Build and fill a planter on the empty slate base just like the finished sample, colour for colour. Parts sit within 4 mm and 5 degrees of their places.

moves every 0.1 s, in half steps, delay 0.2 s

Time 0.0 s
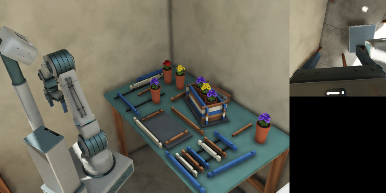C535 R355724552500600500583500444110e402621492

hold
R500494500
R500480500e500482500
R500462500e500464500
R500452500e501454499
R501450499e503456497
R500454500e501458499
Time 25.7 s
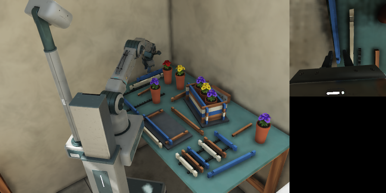C535 R481758700485595527548531418030e468667607

R485570519510498508500
R486562521508498506500
R488550516506500503500
R491536514
R494522508
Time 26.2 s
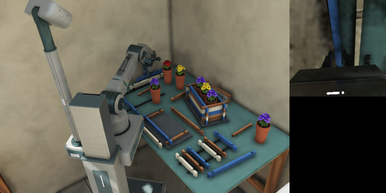C535 R478772704480592533547538420030e471676609

R497512503
R500504503
hold
hold
R499504501500500500476
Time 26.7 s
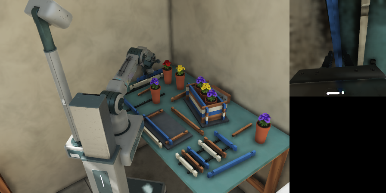C535 R477775706480592533547539420030e470681610

hold
hold
hold
hold
hold
R501478499
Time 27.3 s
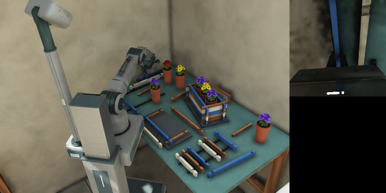C535 R476776706480592533546539420011e470681611

R501454499
R503424500
R501412499
R502400490
R505394479
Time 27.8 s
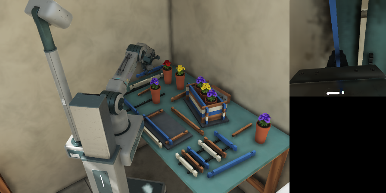C535 R477765706480592534546539420011e470675609

R510394464
R512402451
R514414436
R516424423
R520436412
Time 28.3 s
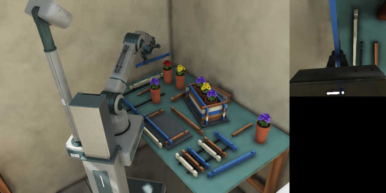C535 R479739697481592534547539421011e469654600

R521448405500502500500
R523460401497512500500
R524468399493524498500
R527476399490534495500
R529482398489536497500
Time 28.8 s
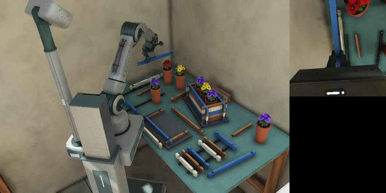C535 R485724671484593534540538416011e469627578

R527488396489538497500
R527492396489538497500
R526496395490538498500
R526498395489536499500
R526502395489536499500
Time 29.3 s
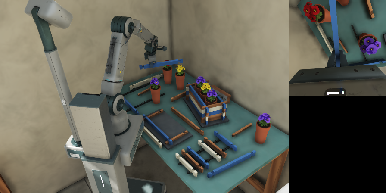C535 R491721646496595530513530405011e462617566

R525506396489538499500
R525510396490538501500
R525514396489538502500
R525520396489536502500
R523524398489536502500
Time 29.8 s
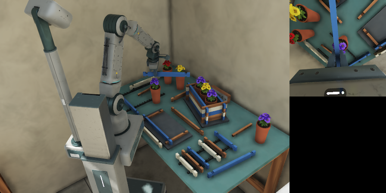C535 R498723619504598521480522404011e456610554

R521532402490538504500
R521542405490538504500
R520554412490536504500
R518564419491536505500e536512516
R515574430491538505500
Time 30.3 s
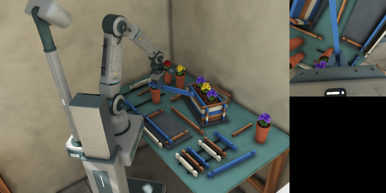C535 R504731593506599511448512415011e456608548

R511584441493538507500
R506592456493536507500
R504596469494536505500
R501588483496528504500
R500576492497518503500
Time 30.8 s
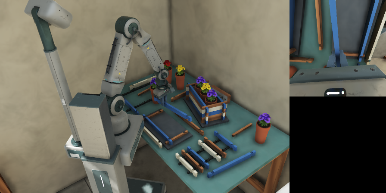C535 R508753578502600502423503437011e469615558

R500554497499510501500
R500534500
R499514501
hold
R500500500
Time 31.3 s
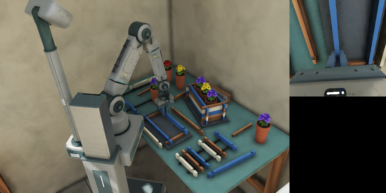C535 R508769576500600500415500447011e483626566

hold
R501500501
R501504504
R502508509500498500500
R501510507
R500510503
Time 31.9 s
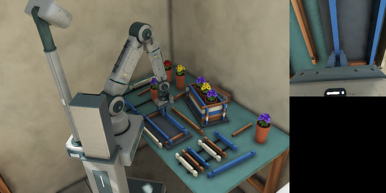C535 R508769577500600500415500447011e484627567

R499512499
R500514500
R500516500
R500514500
R500510500
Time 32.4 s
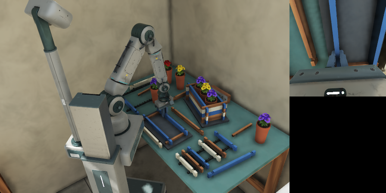C535 R508773578500600500416500446011e486629568

hold
hold
R500500500 B500500500
hold
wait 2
R500500500500500500514
